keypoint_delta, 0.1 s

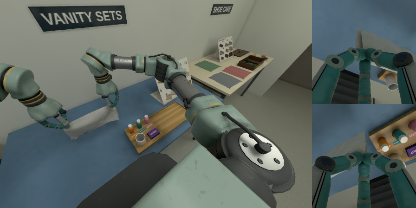R -233 402 405, 0 100 0, 92 0 -39, 0, tips 0 -11 145, 4 3 147, -7 4 145. L -412 399 264, 1 100 0, -14 0 99, 0, tips 0 10 145, 4 0 146, -10 -4 145. Base. Camera 642, 0 70 71, 100 0 0

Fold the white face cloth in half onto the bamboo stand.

R501500501504501499496501502t500511495i483489488m514492491 L500500501501501495500501504t500491495i484508489m516508491 B500451500
